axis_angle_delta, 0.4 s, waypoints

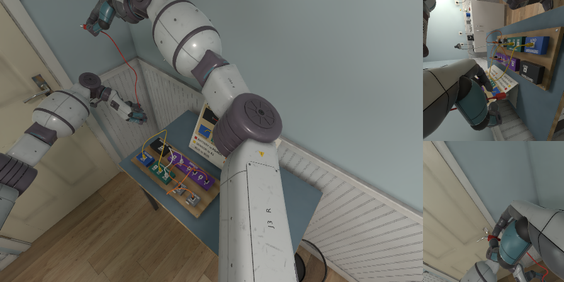R 810 372 619, -46 71 -53, 84 54 -1, 0, tips 26 42 133, 27 70 136, 9 56 78. L 850 301 222, 57 -57 -59, 74 67 6, 16, tips 24 -32 133, 26 -84 135, 9 -54 93. Base. Camera 233 -125 910, 60 9 -80, 18 -98 3

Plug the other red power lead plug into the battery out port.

right position: 0.0 0.0 0.0; rotation: 0.12 0.38 -0.92 0.3; gripper: 0.0; thumb: 0.1 0.8 -0.4; index: 0.2 -0.8 -0.4; middle: 0.0 0.0 0.0
left position: -0.1 0.0 -1.4; rotation: -0.07 -0.92 -0.38 1.8; gripper: 1.6; thumb: 0.0 0.0 0.0; index: 0.0 0.0 0.0; middle: 0.0 0.0 0.0
base: 0.0 0.0 0.0
